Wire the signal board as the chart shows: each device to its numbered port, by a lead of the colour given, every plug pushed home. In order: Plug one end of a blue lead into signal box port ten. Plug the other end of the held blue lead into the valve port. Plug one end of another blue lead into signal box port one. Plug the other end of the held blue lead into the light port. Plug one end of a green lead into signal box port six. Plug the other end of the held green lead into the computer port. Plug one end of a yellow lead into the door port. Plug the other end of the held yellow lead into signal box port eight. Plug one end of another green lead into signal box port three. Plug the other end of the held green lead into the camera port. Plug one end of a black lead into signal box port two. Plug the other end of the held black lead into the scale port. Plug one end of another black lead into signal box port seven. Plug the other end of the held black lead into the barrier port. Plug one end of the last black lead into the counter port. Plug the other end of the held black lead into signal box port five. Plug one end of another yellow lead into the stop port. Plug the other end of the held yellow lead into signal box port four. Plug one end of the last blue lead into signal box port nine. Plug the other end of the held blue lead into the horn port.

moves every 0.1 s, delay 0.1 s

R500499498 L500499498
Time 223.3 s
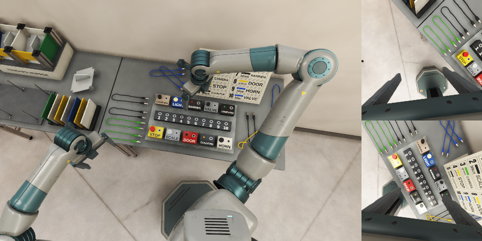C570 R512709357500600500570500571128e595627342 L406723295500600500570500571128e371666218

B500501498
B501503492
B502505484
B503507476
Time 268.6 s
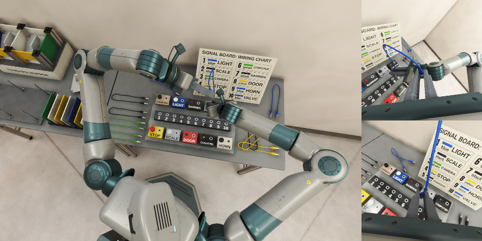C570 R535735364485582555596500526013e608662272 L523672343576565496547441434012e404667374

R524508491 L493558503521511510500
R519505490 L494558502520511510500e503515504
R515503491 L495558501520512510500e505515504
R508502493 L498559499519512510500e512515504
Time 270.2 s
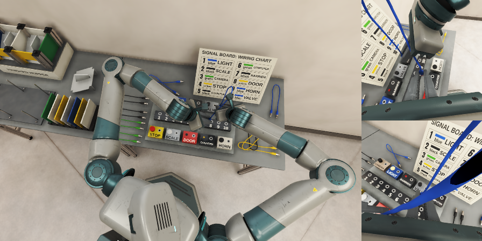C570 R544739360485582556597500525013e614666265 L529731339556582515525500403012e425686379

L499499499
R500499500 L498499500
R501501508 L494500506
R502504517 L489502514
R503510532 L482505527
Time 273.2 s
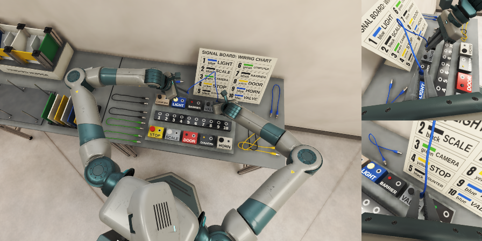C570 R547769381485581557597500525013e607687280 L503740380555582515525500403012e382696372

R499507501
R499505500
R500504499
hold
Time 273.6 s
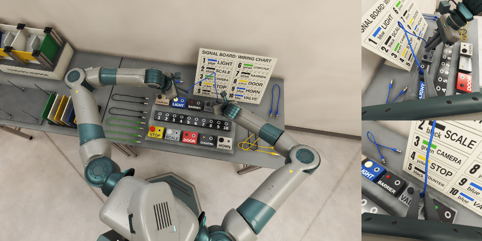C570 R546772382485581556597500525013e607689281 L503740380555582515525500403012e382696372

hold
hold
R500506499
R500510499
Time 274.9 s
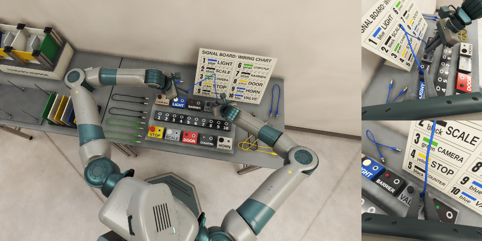C570 R546774382485580557597500525013e607692281 L503740380555582515525500403012e382696372

hold
hold
hold
hold
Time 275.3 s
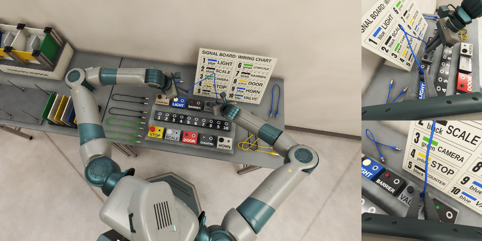C570 R546774382485581556597500525013e607691281 L503740380555582515525500403012e382696372

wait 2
R500502498
R500507498
R500508498
hold
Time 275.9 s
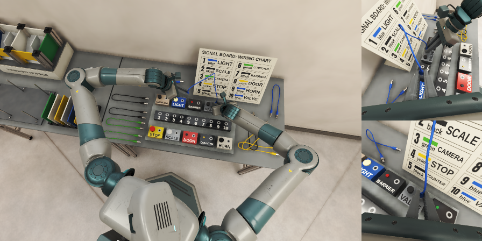C570 R546774382485581557597500525013e607691281 L503740380555582515525500403012e382696372

R500505498
R500502498499500500511
R500501498
R500498498 L501499498
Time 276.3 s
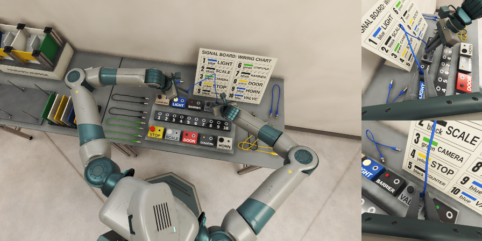C570 R546775382485581557597500525024e607692281 L503740380555582515525500403012e382696372

R502490493 L507498494e508496504
R504482486e506487492 L516499489
R506471477e512477483 L529500482
R509463469 L540501476
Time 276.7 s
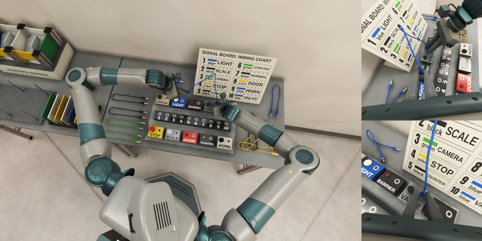C570 R547773380485581557597500525024e608690280 L505740379556582515525500403012e384695372

R515457463500502500500 L549503471
R521455459499505500500 L555503468
R530456458499507500500 L557503467
R537460458499508500500 L558503466
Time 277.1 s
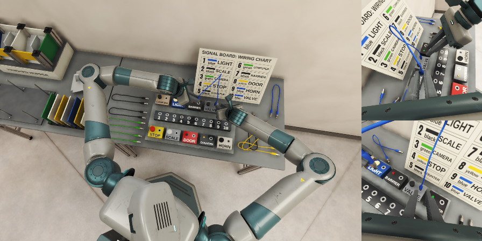C570 R551760370487581557597500523024e614681270 L519741371555582515525500403012e399695377

R543464458499508500500e522477449 L558503467
R546467459499508500500 L558503467
R548468459499509500500 L558506467500500499500
R548468460499509500500 L556512468
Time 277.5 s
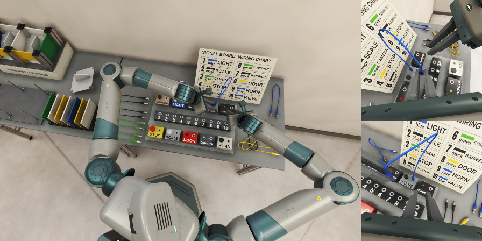C570 R564748357492581558599500515024e621673254 L538742361555582515525500403012e422695379

R548468460499509500500 L550523472
R547468460499509500500e512490444 L543535478
R547468460499509500500e509491444 L530545487
R546468461499509500500e507494445 L518550493
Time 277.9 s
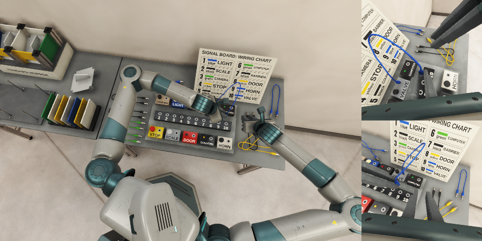C570 R580738344497581558600500504024e627669235 L556749352555582515525500403012e441699377

R545470462499508500500e505498447 L508545498
R541471465500508500500 L504535500
R534476471500506500500 L501521501
R526482477500505499500
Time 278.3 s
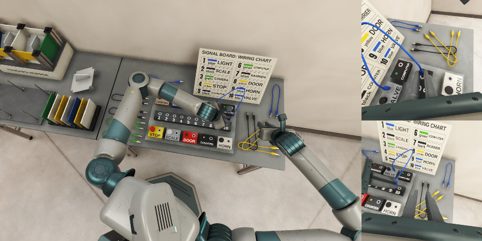C570 R595728332502582558600501495024e629668216 L561764350556582515525500403012e446709375

R516488487 L499503500
R507494493
hold
hold
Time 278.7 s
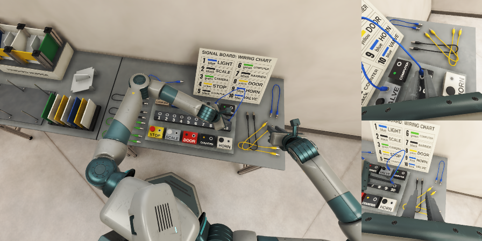C570 R602724326505582558600500491024e629669208 L561766350556582515525500403012e446711375

R499498500500500500500
hold
hold
R498499499
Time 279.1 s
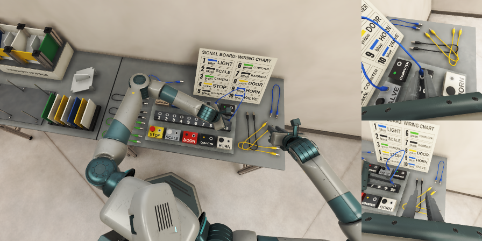C570 R602724326505582558600500491024e629669208 L561766350556582515525500403012e446711375

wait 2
L497499501
hold
L497499501
hold
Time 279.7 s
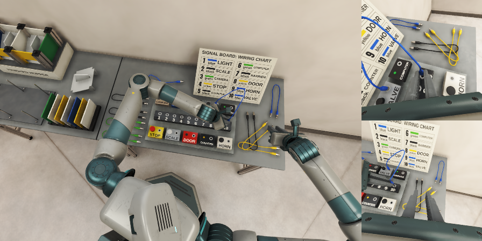C570 R602724326505582558600500491024e629669208 L561766351556582515525500403012e445711375

hold
hold
L498504500
L498508500
L498511500
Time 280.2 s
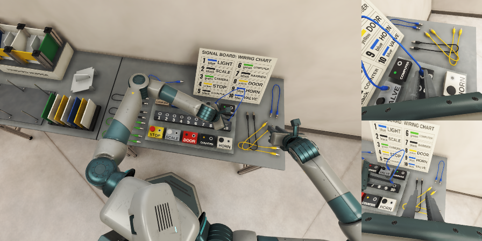C570 R602724326505582558600500491024e629669208 L561767351556582515525500403012e445711375

L499510500
L499508500
L499506499
L499505499
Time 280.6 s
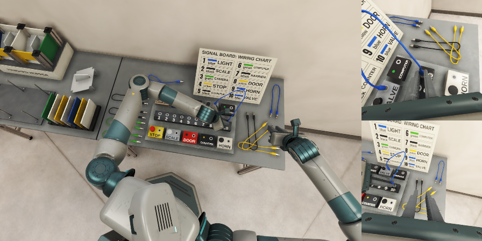C570 R602724326505582558600500491024e629669208 L561771351556582515525500403012e445714375

L499505499
hold
hold
hold
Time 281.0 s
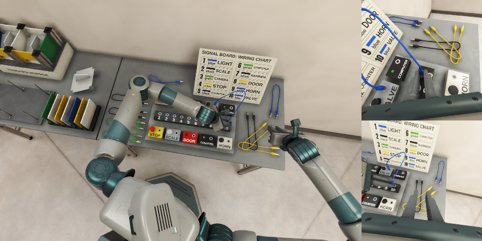C570 R602724326505582558600500491024e629669208 L561772351556581515525500403012e445715374

L498506500
L498510500
L498514500
L498515500
hold
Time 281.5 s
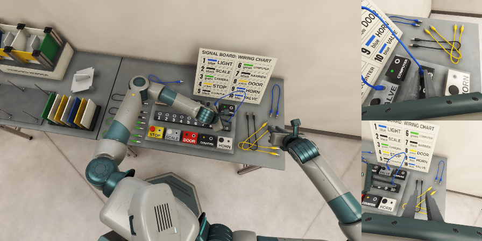C570 R602723326505582558600500491024e629669208 L561773351557581515525500403012e444716374

L499512500
L498510500
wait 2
L498503500
L498497500
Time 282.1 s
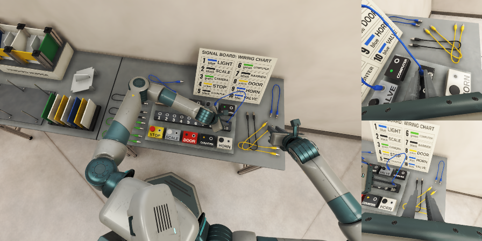C570 R602723326505582558600500491024e629669208 L561774351557581515525500403012e444717374

L498496500
R498498500
hold
hold
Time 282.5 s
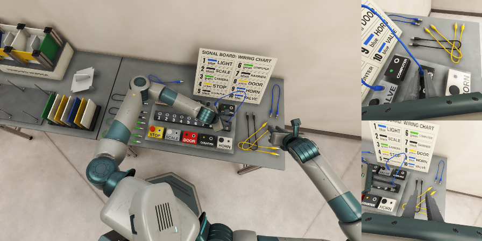C570 R602724326505582557600500491024e629669208 L561774351556582514525500403012e445716374

hold
hold
L498501500
L498506500
L498507500
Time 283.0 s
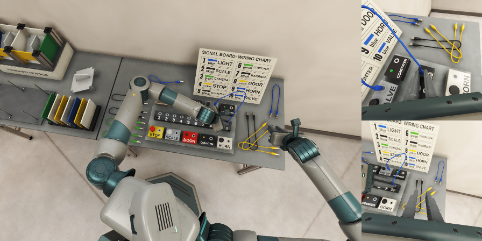C570 R602723326505582558600500491024e629669208 L561774351556582514525500403012e445716374

hold
L498504500
L498502500500500501512
L498501500
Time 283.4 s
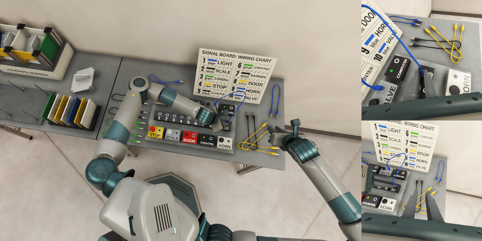C570 R602723326505582558600500491024e629669208 L561774351557581515525500403012e444717374

L497499500
L493489497
L486480495
L477469494499499500500
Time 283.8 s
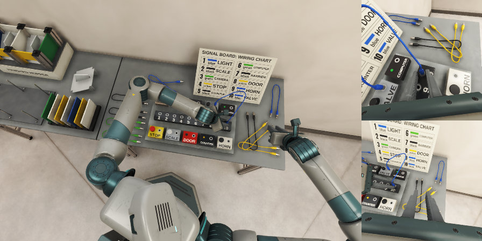C570 R602724326505582557600500491024e629669208 L560773351556581515525500403024e444716374

L469460494498497499504
L463453500492489497500
L460451507484480494500
L460451517477471491500
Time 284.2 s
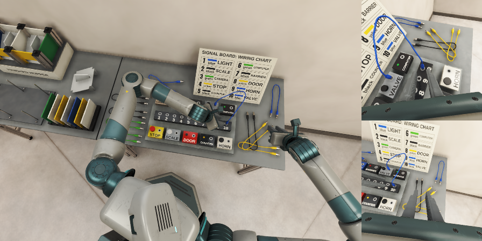C570 R602724326505582558600500491024e629669208 L550761350557581515531495405028e437710377

L461453525473467489500
L462457532471465488500
L462462537470464488500
L461468541470465488500
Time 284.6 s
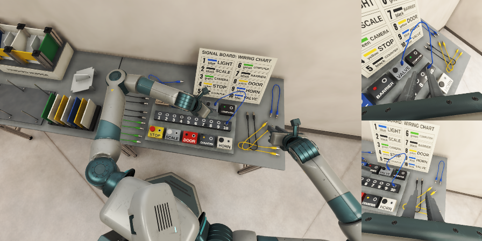C570 R602724326505582558600500491024e629669208 L538746358561578513560465428028e421708378

L460476544469465489500
L458485546468466489500
L457493547468466489500
L457501547468467489500e442512483
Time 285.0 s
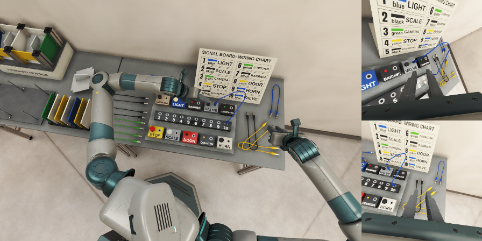C570 R602724326505582558600500491024e629669208 L526739372566574511574438473028e402710376

L457508547467467489500e448510482
L457511547466468489500
L457514546466468490500
L458513546466469490500
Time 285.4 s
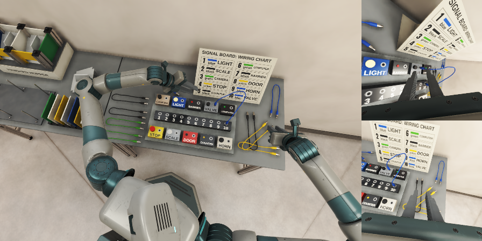C570 R602724326505582558600500491024e629669208 L512741387571570509566429525028e384713371

L458515546465469490500
L459517545464469490500
L459521544464470491500
L461527542463471491500
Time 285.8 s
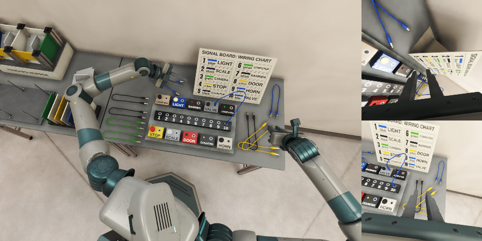C570 R602723326505582558600500491024e629669208 L499746402575565507542443570028e372716364

L463532540463471491500
L466538536462472491500
L469542534464473492500
L471545531471479494500
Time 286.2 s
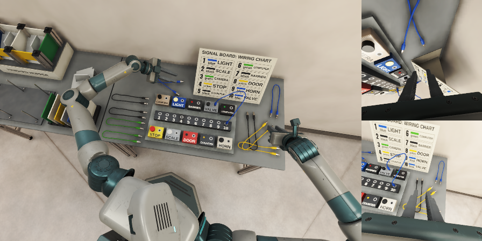C570 R602723326505582558600500491024e629669208 L487757415580560505511477597028e366720360

L474546528480485496500
L478540523489492498500
L483531518495496499500
L490519511
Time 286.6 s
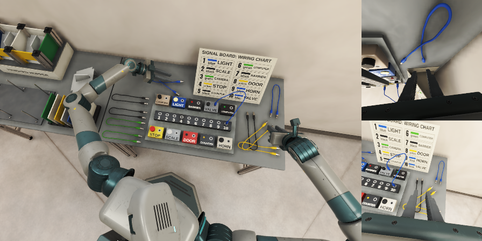C570 R602723326505582557600500491024e629669208 L479771425582557505495500600028e366726358

hold
L498502501
hold
hold
hold
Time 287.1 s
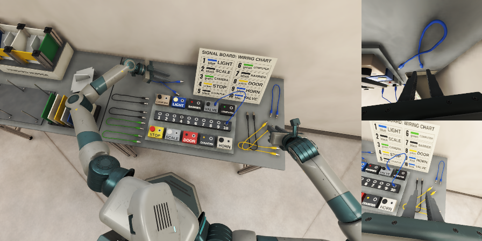C570 R602723326505582557600500491024e629669208 L477775427582557505494500600028e367728358

hold
L501499499
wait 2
L509502499
L519505500
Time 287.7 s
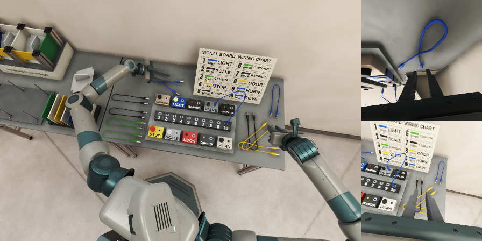C570 R602723326505582557600500491024e629669208 L477775427582557505494500600028e367728358

L535512501500499500500
L544518502
L538523502
L524524501e523513505
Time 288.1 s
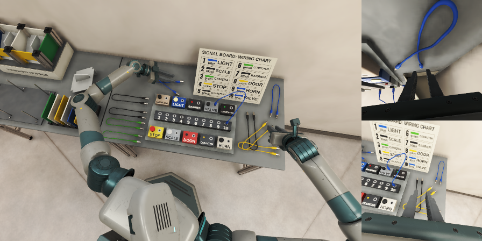C570 R602723326505582557600500491024e629669208 L486778427582557505493500600028e374732361

L510520500e513509502
L503513499
L500506499
hold
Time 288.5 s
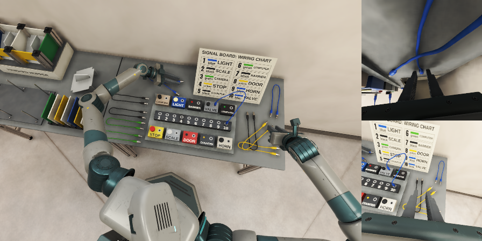C570 R602724326505582557600500491024e629669208 L492785428582557506493500600028e379735362

hold
L500500499500500500472
hold
hold
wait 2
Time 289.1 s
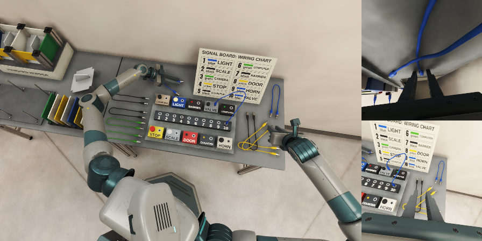C570 R602723326505582558600500491024e629669208 L492786428582557506493500600028e380735362

hold
hold
hold
hold
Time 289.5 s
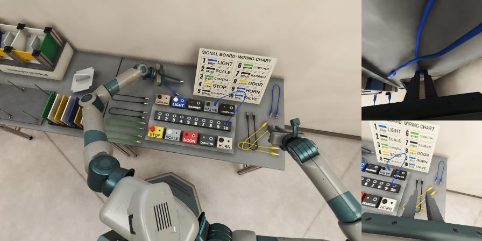C570 R602723326505582557600500491024e629669208 L492786428582557506493500600012e380735362

L500500498500500500500
hold
hold
hold
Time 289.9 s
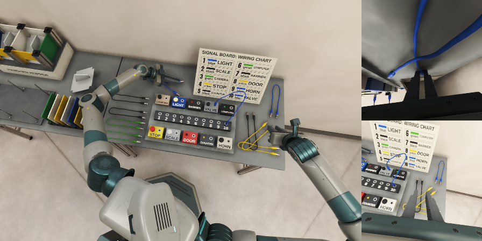C570 R602724326505582557600500491024e629669208 L492786428582557506492500600012e379735362

hold
hold
hold
hold
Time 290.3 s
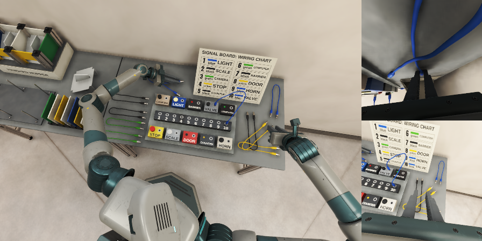C570 R602723326505582557600500491024e629669208 L492786428582557506492500600012e379735362

hold
hold
L500492499
L500483499
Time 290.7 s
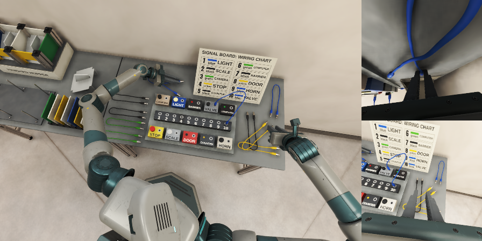C570 R602723326505582557600500491024e629669208 L492786428582557506492500600012e379735362

L501467498
L502454496
L505443491501502500500
L509437485502504501500
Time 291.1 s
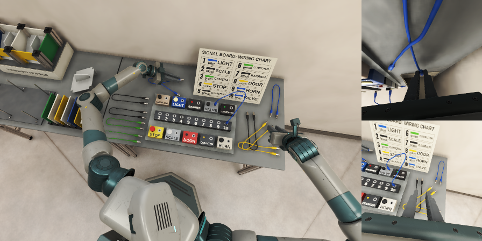C570 R602724326505582557600500491024e629669208 L493778427582557506492500600012e378731362

L513434478504507502500
L517433473505509503500
L518433469506511504500
L518433468507511504500
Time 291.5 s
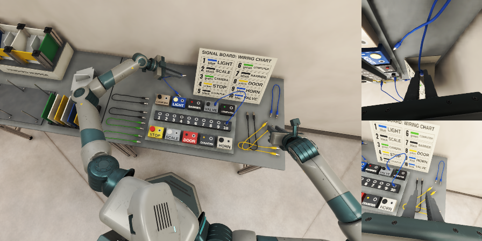C570 R602723326505582557600500491024e629669208 L496758422581559503498497600012e376722365

L518433468507511504500
L518434468508511504500e515469513
L518434468508512503500e517467513
L518434468509512503500e520468513
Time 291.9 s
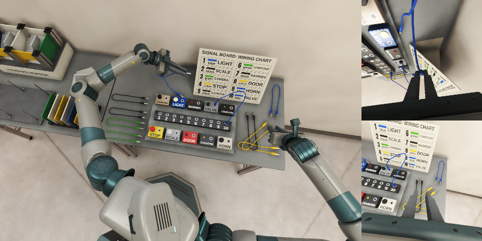C570 R602724326505582557600500491024e629669208 L502737412578562499511489599012e379713369

L518434468509511503500
L517434468509511503500
L517434469509510503500
L516434470510510503500
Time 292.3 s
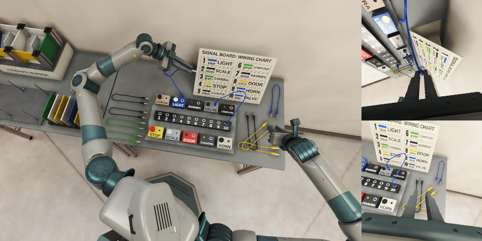C570 R602724326505582557600500491024e629669208 L508716402575565496523480595012e385703372

L514435472510510502500
L511435476511510502500
L508435480511510502500
L504436484511510502500
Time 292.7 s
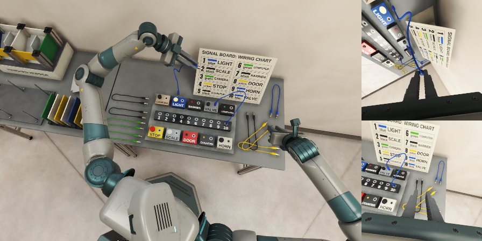C570 R602724326505582557600500491024e629669208 L513695393573568495534470589012e393691375

L502439486511510501500
L500442488512510501500
L500446488512510501500e519464498
L500448487512510500500
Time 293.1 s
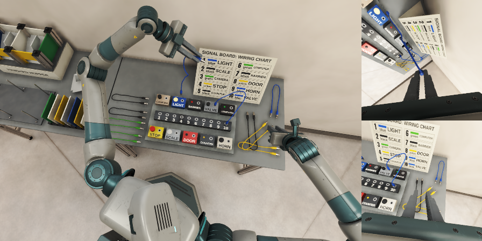C570 R602724326505582557600500491024e629669208 L515675389571570495545460580012e401680376

L501452484512509500500
L501455483513509500500
L502459481513509499500
L503462480513510499500
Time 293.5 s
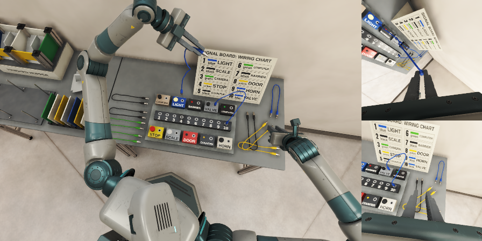C570 R602724326505582557600500491024e629669208 L515659384570571497553450569012e406669375

L504466478512510499500
L505468477512510498500
L505472476512509498500
R497499500500500500540 L505475475512509498500
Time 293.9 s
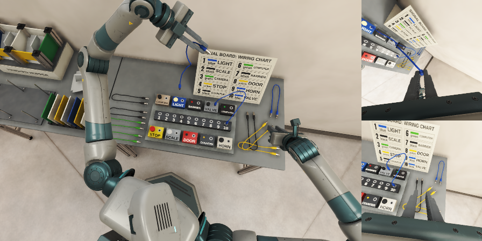C570 R602724326505582557600500491024e629669208 L517648378571570499559441555012e410661374

R489499501500499500540 L505479474512509498500
R478500504500497500540 L505482474512510497500
R462501507499495500540 L506486474512510497500
R447502511499493500536e496486534 L506488475511510496500
